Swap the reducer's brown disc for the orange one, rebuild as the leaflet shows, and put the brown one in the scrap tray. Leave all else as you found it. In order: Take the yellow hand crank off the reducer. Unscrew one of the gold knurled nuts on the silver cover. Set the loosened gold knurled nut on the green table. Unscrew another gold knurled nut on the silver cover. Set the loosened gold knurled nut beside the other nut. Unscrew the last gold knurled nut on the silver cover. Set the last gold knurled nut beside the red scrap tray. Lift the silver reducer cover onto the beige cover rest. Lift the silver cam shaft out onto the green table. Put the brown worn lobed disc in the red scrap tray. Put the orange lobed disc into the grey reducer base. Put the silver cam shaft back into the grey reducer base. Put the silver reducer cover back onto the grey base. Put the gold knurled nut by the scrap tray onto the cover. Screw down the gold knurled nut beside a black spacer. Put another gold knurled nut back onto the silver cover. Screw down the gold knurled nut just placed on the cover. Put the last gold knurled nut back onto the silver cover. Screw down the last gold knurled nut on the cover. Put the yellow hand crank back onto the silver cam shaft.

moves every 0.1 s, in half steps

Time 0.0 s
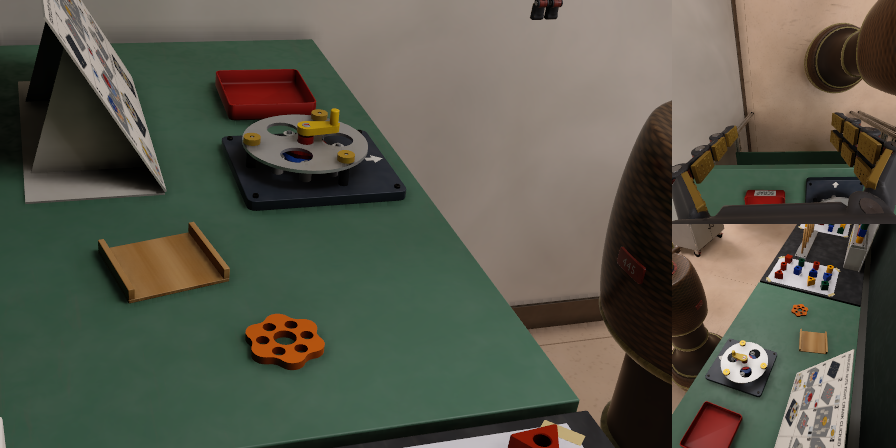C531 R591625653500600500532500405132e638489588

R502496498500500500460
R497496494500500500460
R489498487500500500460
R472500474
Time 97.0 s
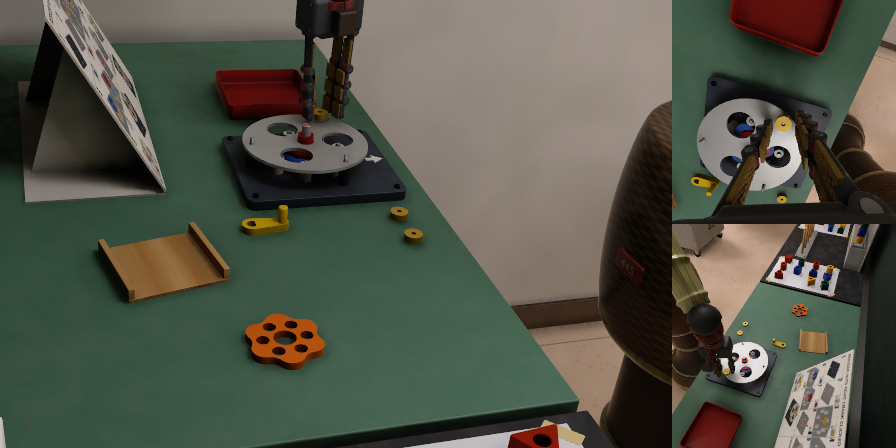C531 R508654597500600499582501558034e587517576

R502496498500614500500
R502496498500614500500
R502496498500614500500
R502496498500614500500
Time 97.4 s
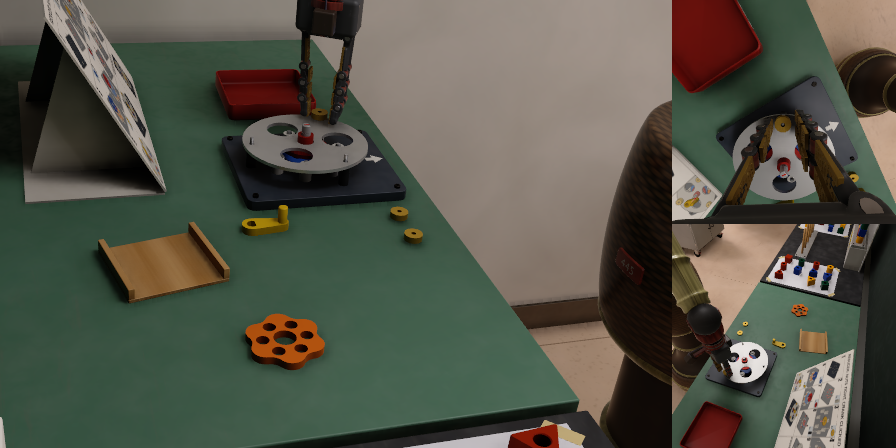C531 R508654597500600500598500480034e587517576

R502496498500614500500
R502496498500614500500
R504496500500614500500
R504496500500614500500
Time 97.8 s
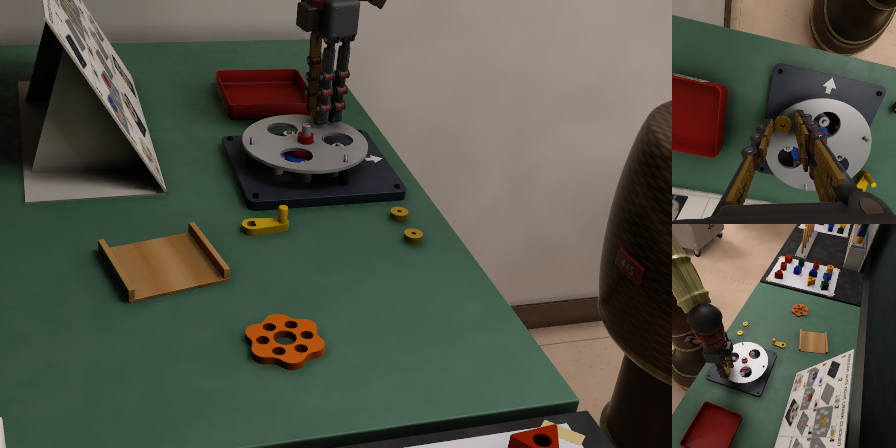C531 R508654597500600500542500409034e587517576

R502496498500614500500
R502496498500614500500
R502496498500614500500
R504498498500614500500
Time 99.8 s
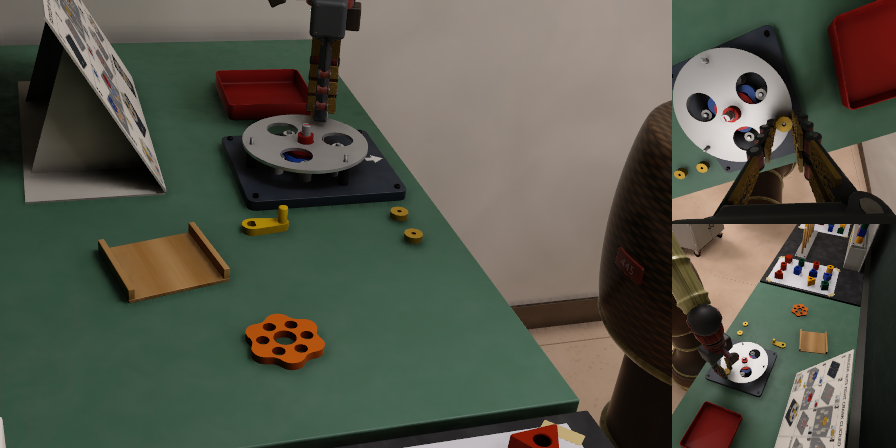C531 R508654598500600499502501600024e587518576

hold
hold
R502496496500454500500
R502496496500408500500
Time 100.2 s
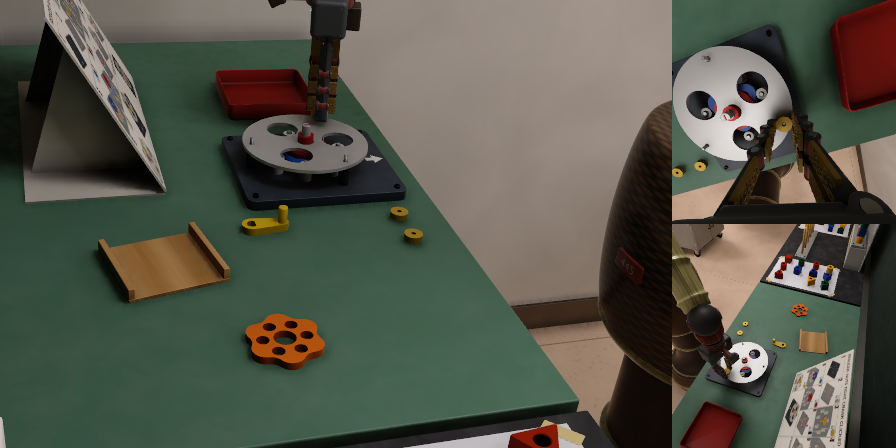C531 R508654598500600500491500600024e586518576

R502496496500386500500
R502496496500384500500
R502496496500384500500
R502496496500384500500
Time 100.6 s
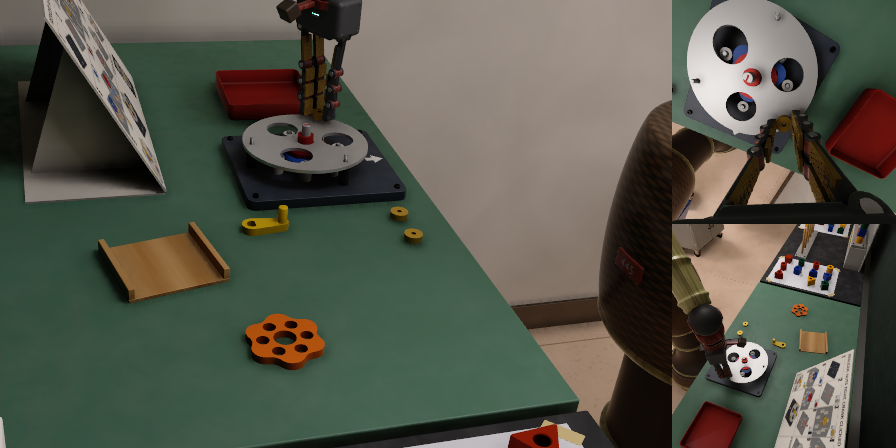C531 R508654598501600500421500562024e586518576

R504496494498384500500
R504496494498384500500
R504496496500384500500
R504496496500384500500
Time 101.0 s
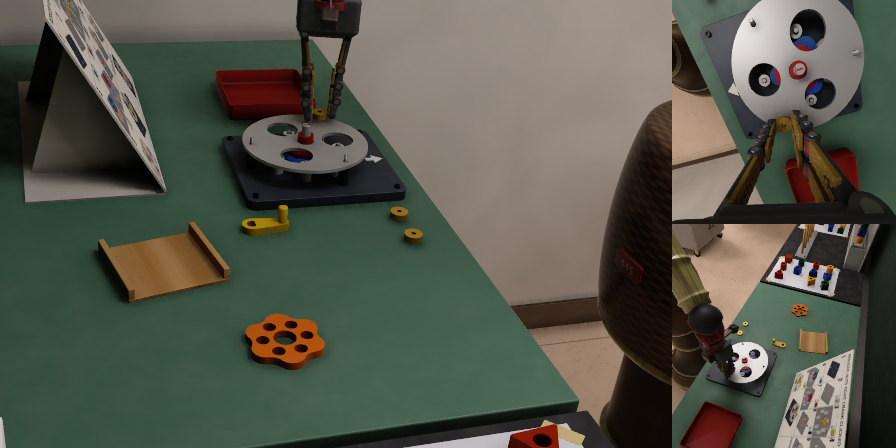C531 R508654598500600501401500485023e587517576

R506496497500384498500
R506496497500384498500
R506496497500384498500
R506496497500384498500
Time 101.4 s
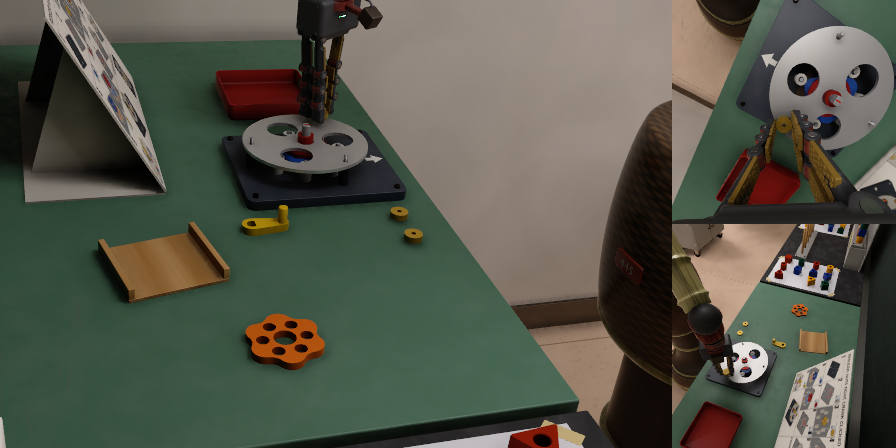C531 R508654598499600501444500417023e587517576

R506496497500384498500
R506496497500382498500
R506496497500382498500
R506496497500384498500
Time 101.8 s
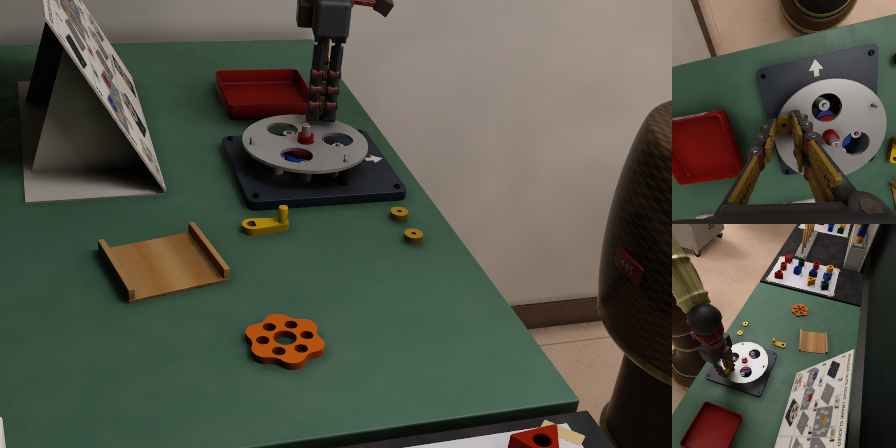C531 R508654598499600500523500403023e587517576

R506496497500384498500
R506496497502384498500
R506496497502384498500
R506498497500384500500
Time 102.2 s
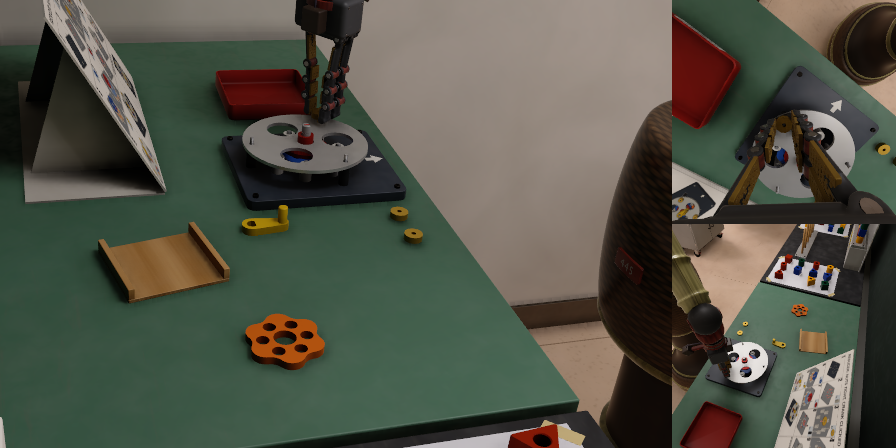C531 R508654598500600500587501450023e587517576

R506498499500384500500
R504498498500384498500
R504498498500384498500
R504498496500384500514
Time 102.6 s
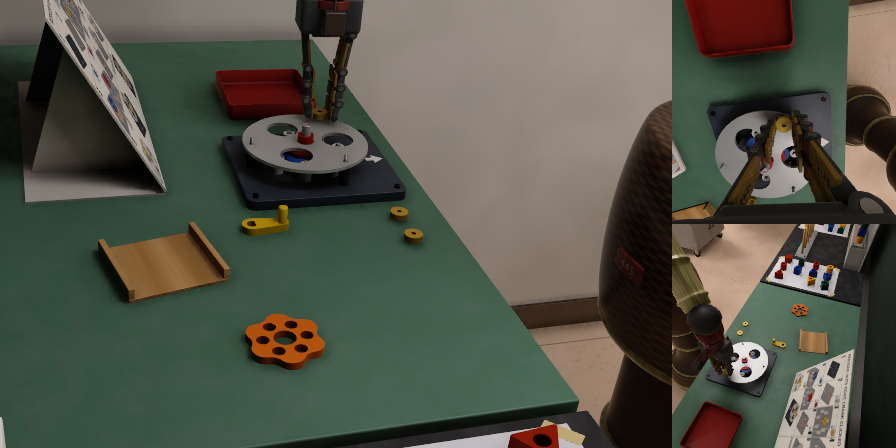C531 R508654598500600500595500530023e587517576

R504498496500384500511
R504498496500392498500
R504496496500430498500
R502494500500480500500
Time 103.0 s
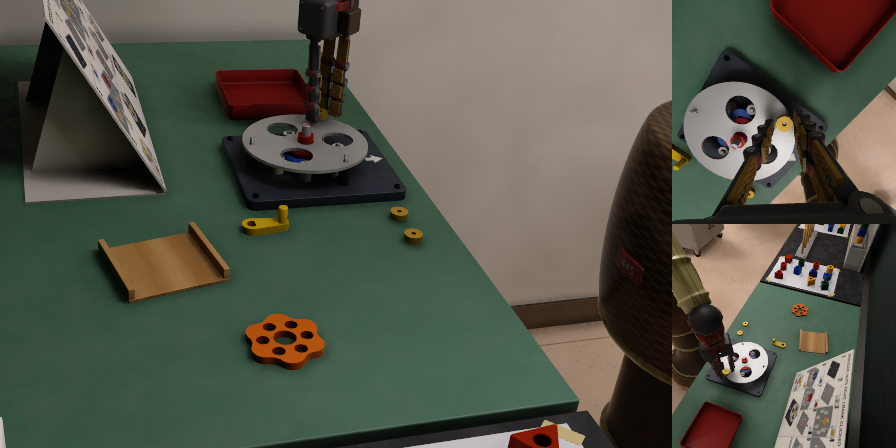C531 R508654597501600500553500585034e586518576

R502494500500540502500
R504496500500588502500
R504496498500610500500
R502496498500614500500
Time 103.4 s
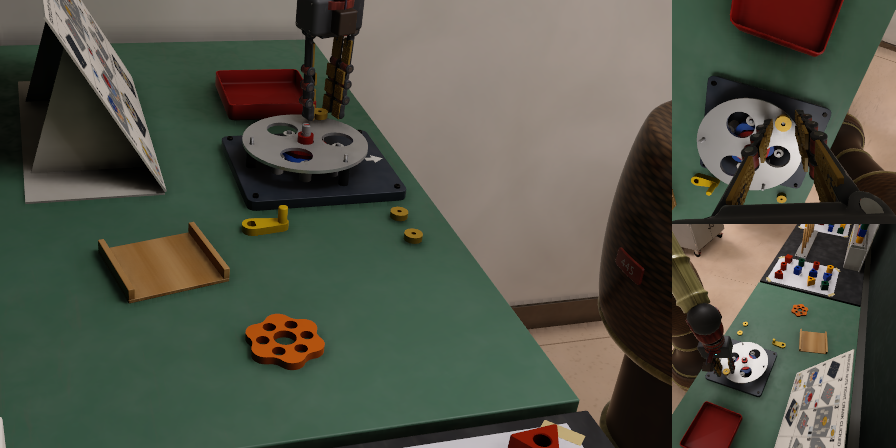C531 R508654597500600499587500549034e587517576

R500496498500614500500
R502498500500614500500
R504496500500614500500
R504496500500614500500
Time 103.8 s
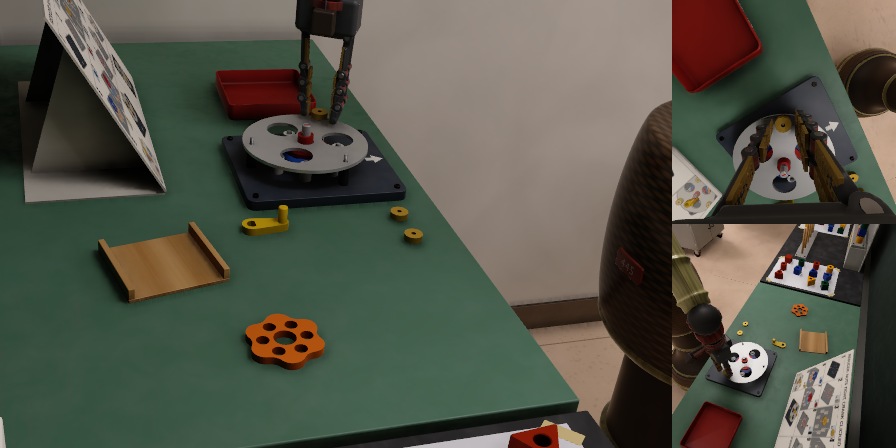C531 R508654597500600500598500480034e587517576

R502496498500614500500
R502496498500614500500
R502496498500614500500
R502496498500614500500
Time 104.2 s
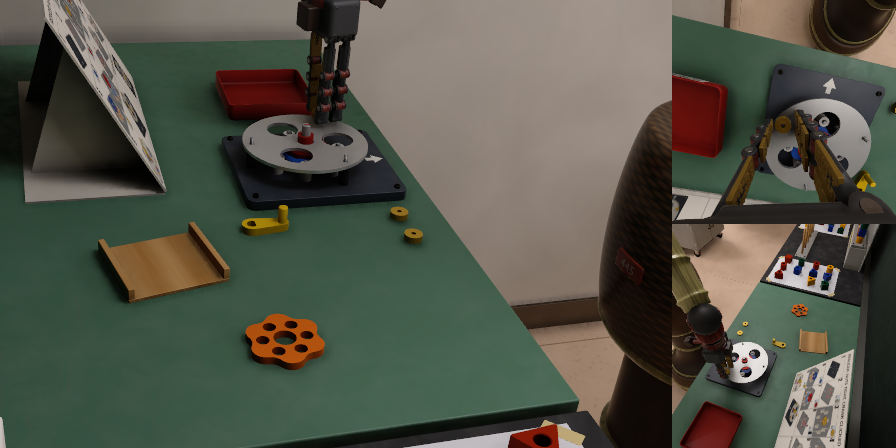C531 R508654597500600500542500409034e587517576

R502496498500614500500
R502496498500614500500
R502496500500614500500
R504496500500614500500
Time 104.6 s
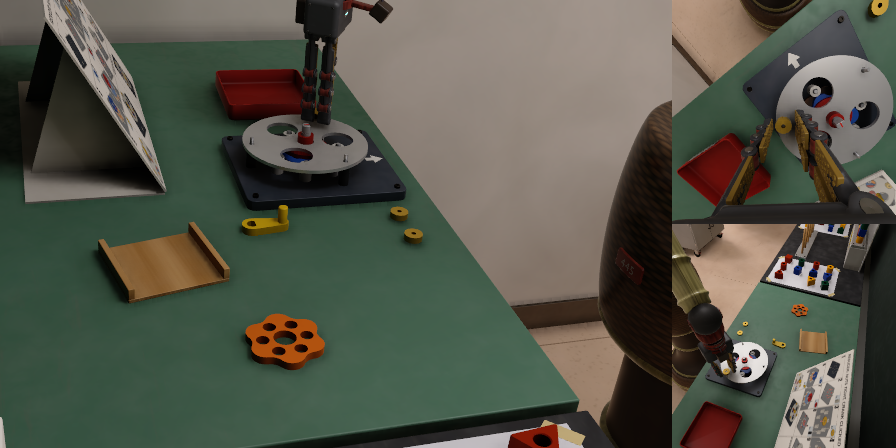C531 R508654597500600500472500404034e587517576

R504496498500614500500
R504496498500614500500
R502496498500614500500
R502496498500614500500
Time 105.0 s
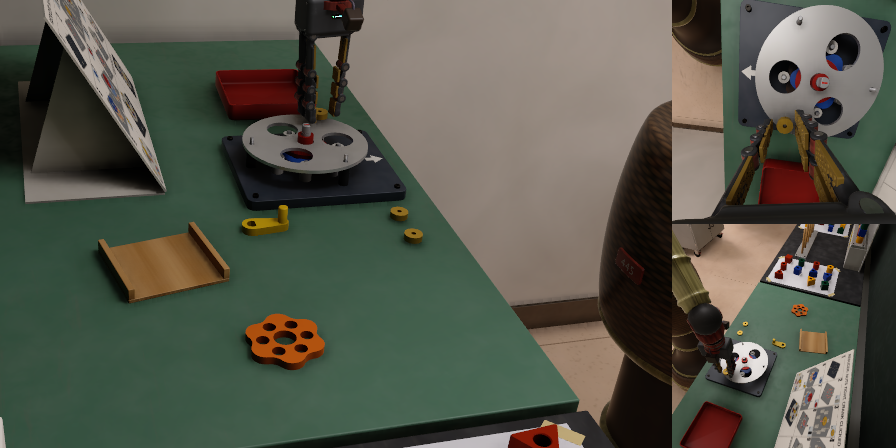C531 R508654598500600500406500465034e587518576

R502496498500614500500
R502496498500614500500
R502496498502614500500
R504496498502614500500
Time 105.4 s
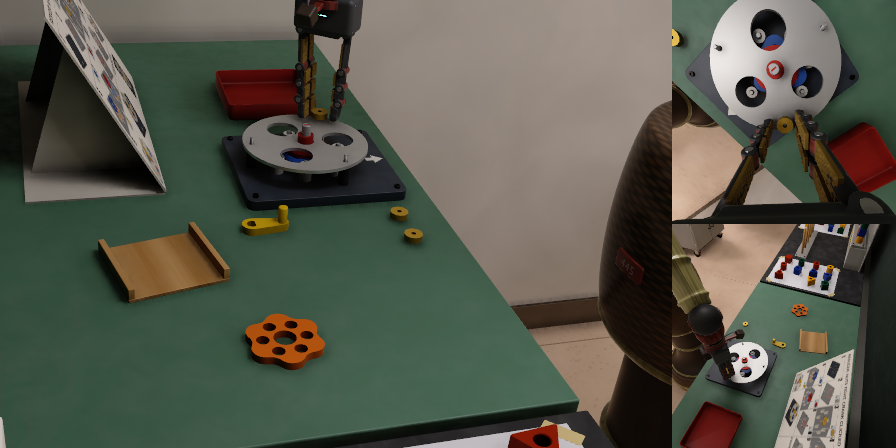C531 R508654597501600500410501545034e586518576

R504496498500614502500
R502496500500614502481
R502496500500614500500
R502496498500606500500
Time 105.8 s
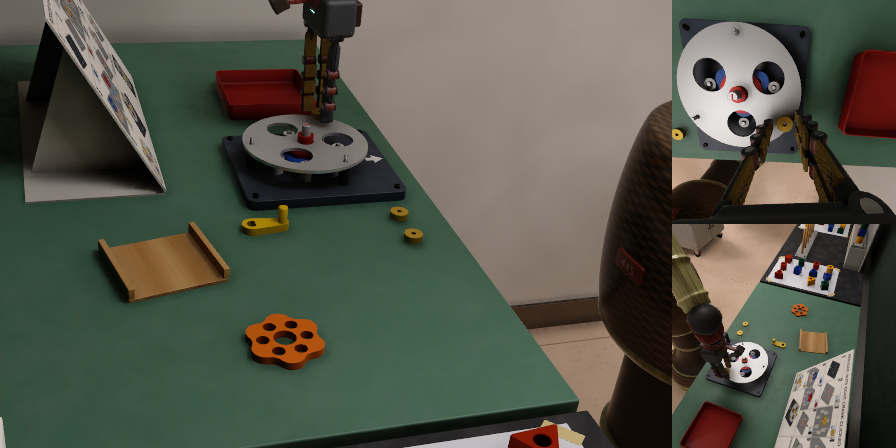C531 R508654598501600500472501596034e587518576

R502496498500568500500
hold
hold
hold
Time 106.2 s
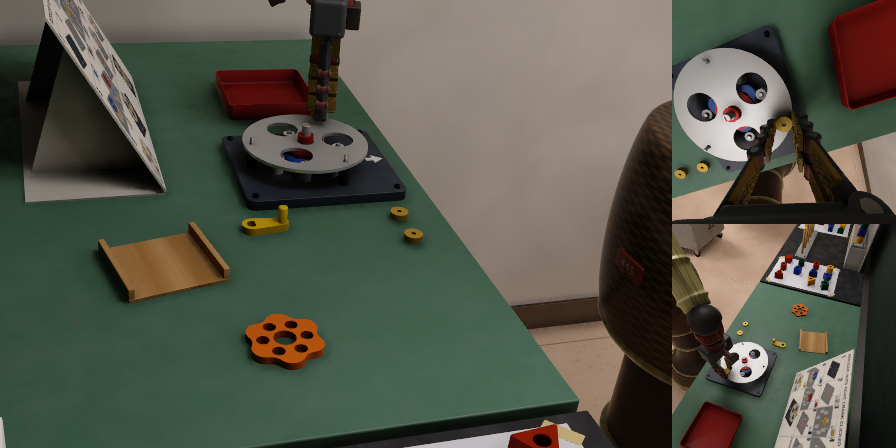C531 R508654598501600499502501600024e587518576

hold
hold
R502496496500454500500
R502496496500410500500
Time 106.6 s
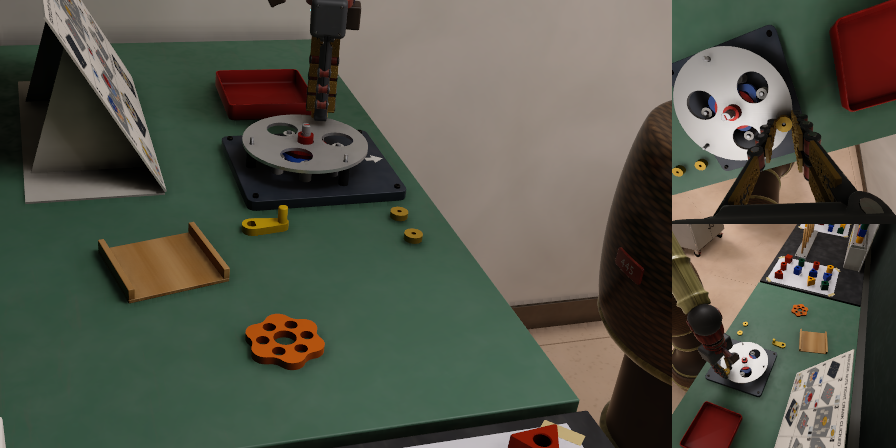C531 R508654598501600500491500600023e587518576

R502496496500388500500
R502496496500384500500
R504496496500384500500
R504496496498384500500
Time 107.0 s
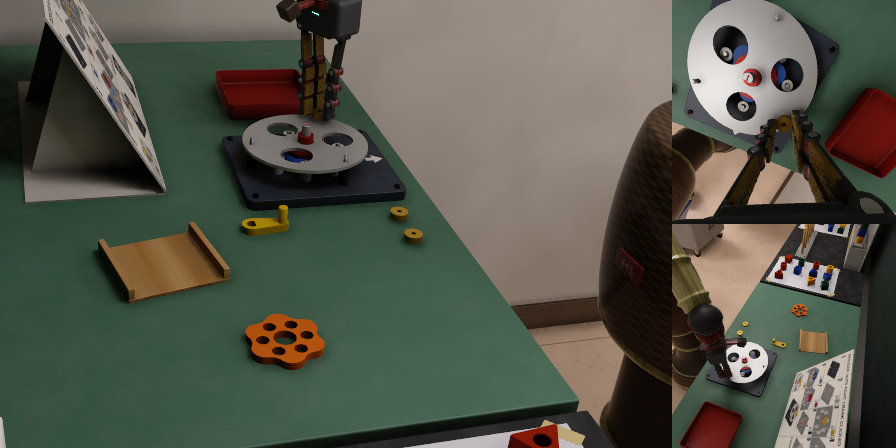C531 R508654598501600501422500562023e587518576

R504496496498384500500
R504496494498384500500
R504496494500384500500
R504498494500384500500
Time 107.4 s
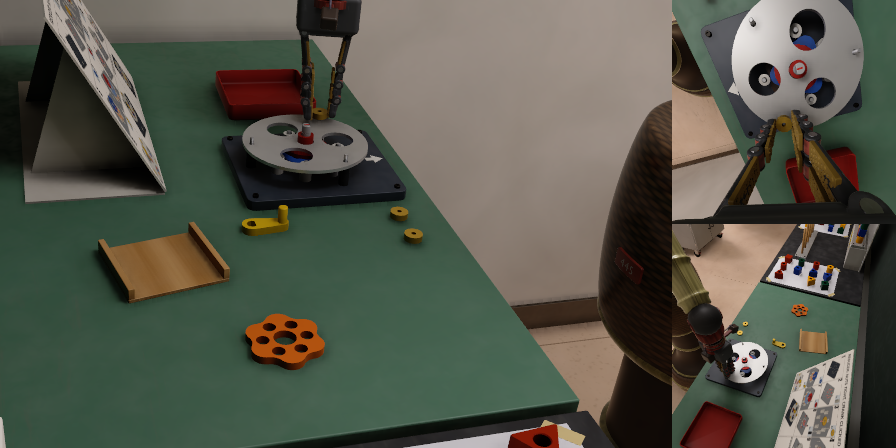C531 R508654598500600501400500495023e587517576

R506498495500384498490
R506498495498384498500
R506498495498382498500
R506498497500384498500
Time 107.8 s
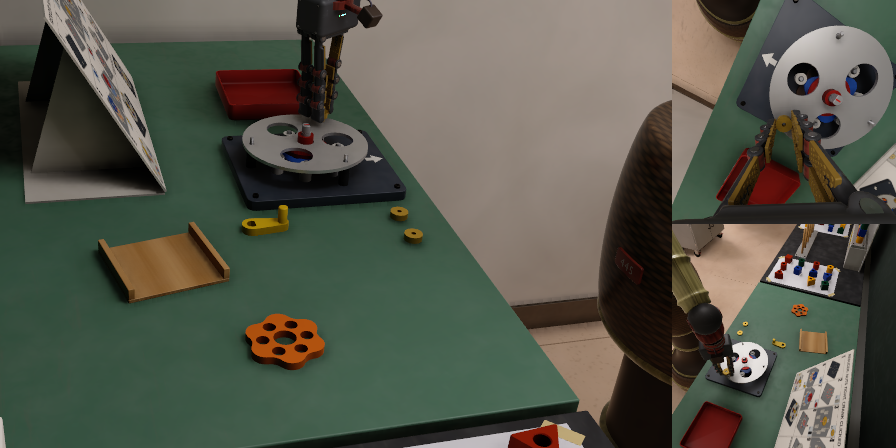C531 R508654598499600501444500417023e587517576

R506498497500384498500
R506498497500384498500
R506498497500384498500
R506498497500384498500
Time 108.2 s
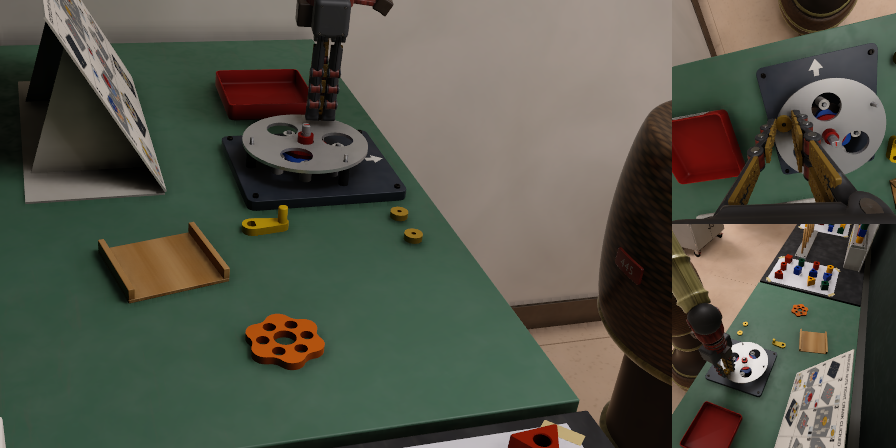C531 R508654598499600500523500403023e587517576

R506498497500384498500
R506498499500384498500
R506498499502384498500
R506498499502384500500
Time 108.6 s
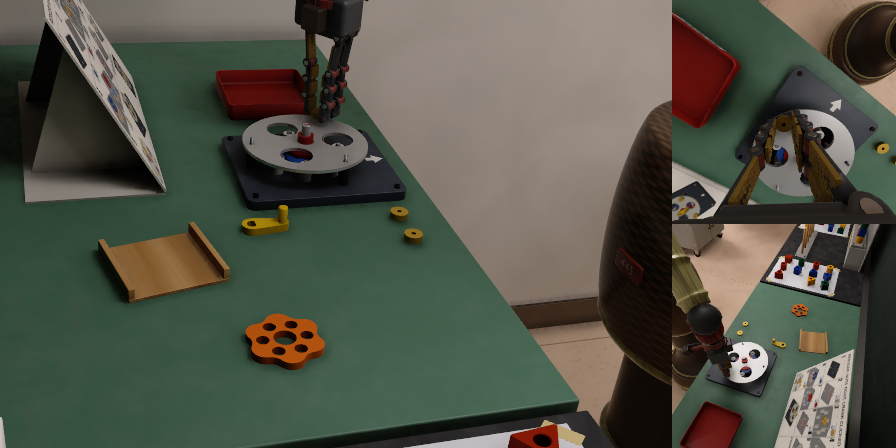C531 R508654597499600500587500450023e587517576

R506498499500384500500
R506498499500384498500
R506498499500384500500
R504498498500384500514
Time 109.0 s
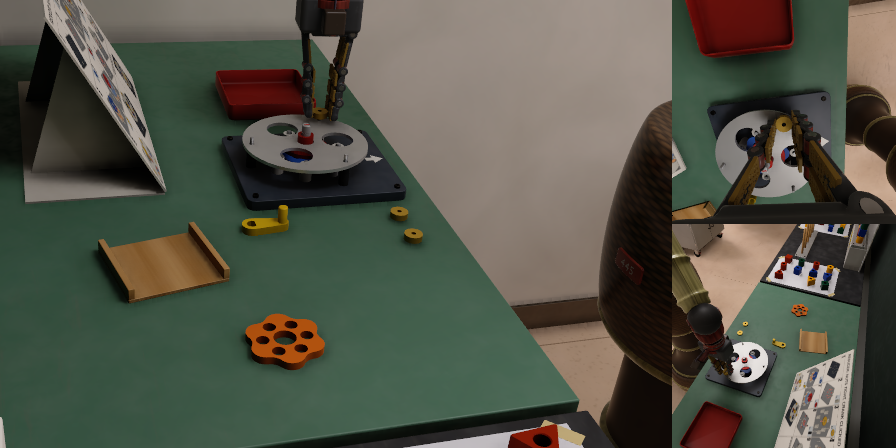C531 R508654597500600499595501530023e587517576

R504498498500384500511
R504498498500392500500
R504498498500432500500
R504496498502480500500
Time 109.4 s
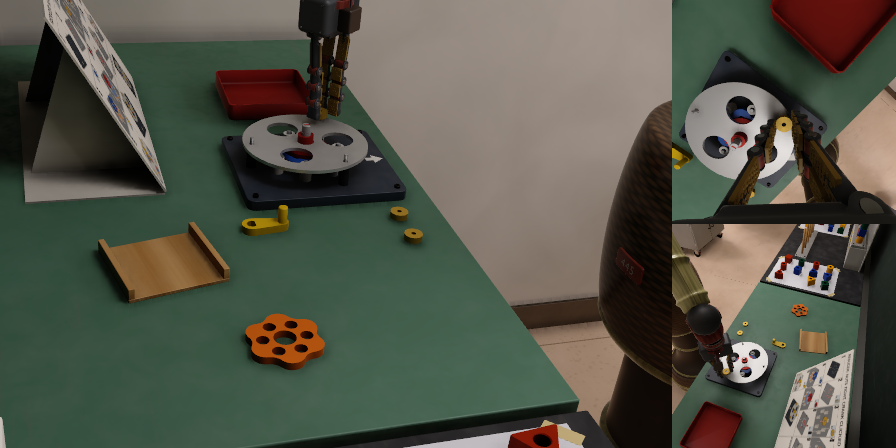C531 R508654597500600499553501585025e587517576

R502496498502540500500
R502494500500588500500
R502496500500610500500
R502496500500614500500
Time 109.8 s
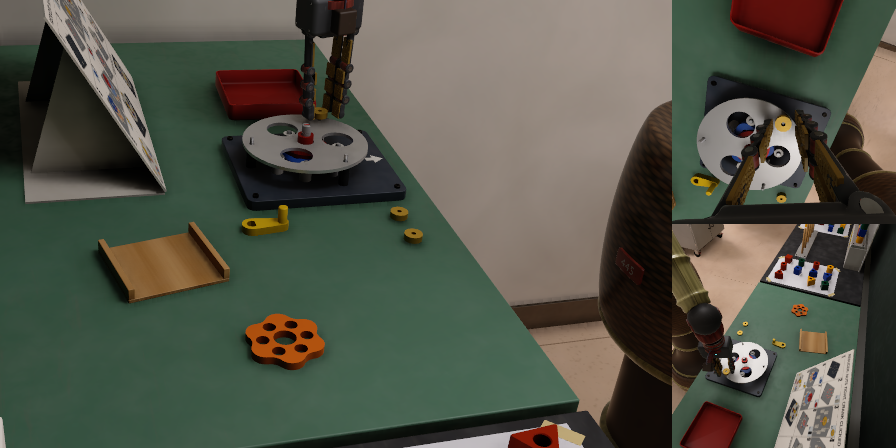C531 R508654598500600500587500549034e587517576

R502496498500614500500
R502496498500614502500
R502496498500614502500
R502496498500614500500
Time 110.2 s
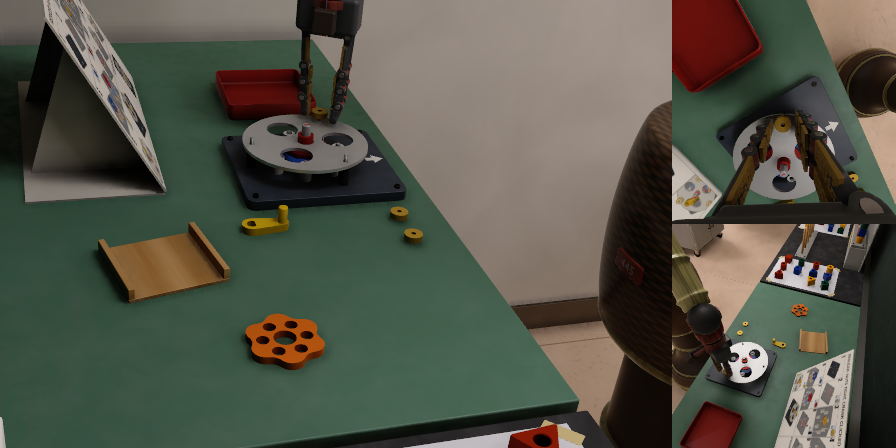C531 R508654597499600500595500470034e587517576

R502496500500614500500
R502496500500614500500
R504496498500614500500
R502496498500614500500
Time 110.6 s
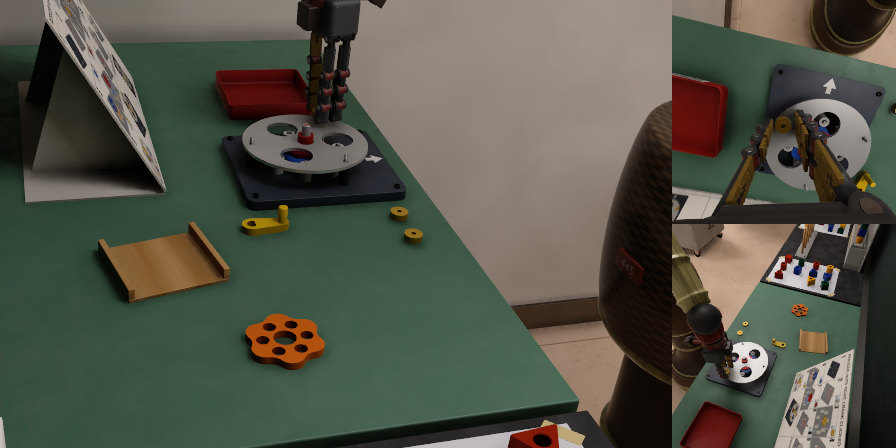C531 R508654598500600500543500410034e587517576

R502496498500614500500
R502496498500614500500
R502496498500614500500
R502496498500614500500
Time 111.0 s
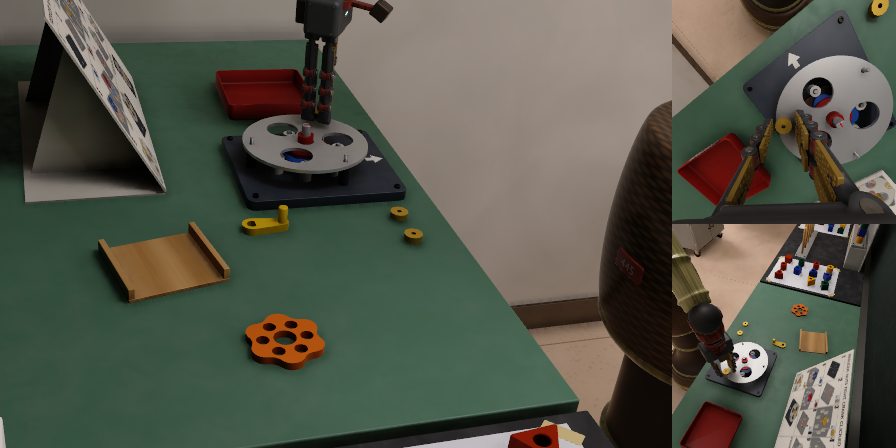C531 R508654597500600500463500407034e587517576

R504496500500614500500
R504496500500614500500
R504496498500614502500
R502496498500614502500
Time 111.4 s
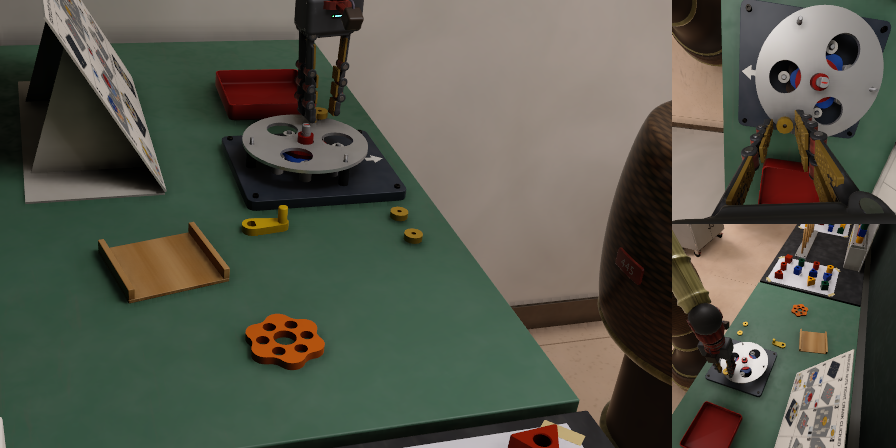C531 R508654598500600500407500464034e587517576

R502496498500614500500
R502496498500614500500
R502496498500614500500
R502496498500614500500
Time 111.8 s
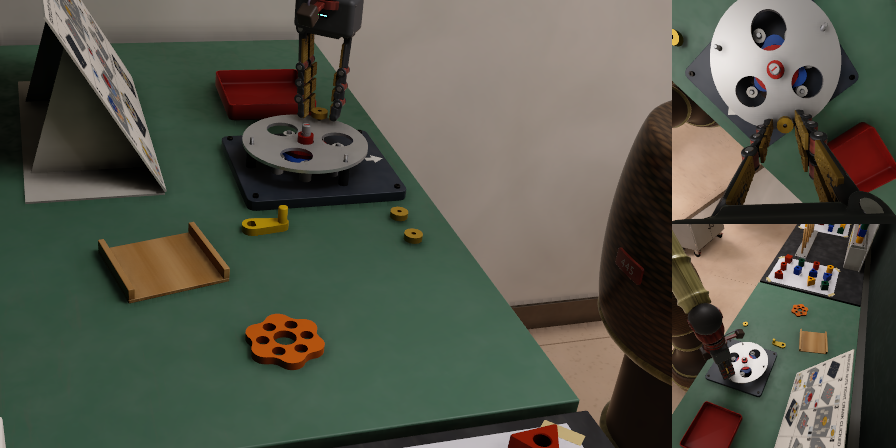C531 R508654597500600500410500544034e587518576

R502496500500614500500
R502496498500614500481
R502496498500614500500
R502496498502606500500
